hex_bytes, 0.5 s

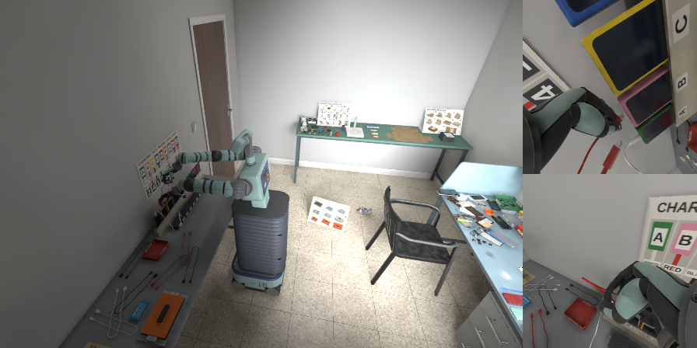R -618 974 1348, 2 70 -72, -100 8 5, 0, tips 15 32 90, 16 43 91, 6 37 54. L -721 1187 1406, -25 31 -92, 96 -5 -28, 1, tips 13 -32 105, 16 -47 105, 4 -45 106. Base. Camera 2147, -1 55 83, 100 1 0

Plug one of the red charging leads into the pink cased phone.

800800800800800800FEF80080080080080080080080080086681581F85E7F482CFFF82376678D7FC8667CA8068587C6800800800
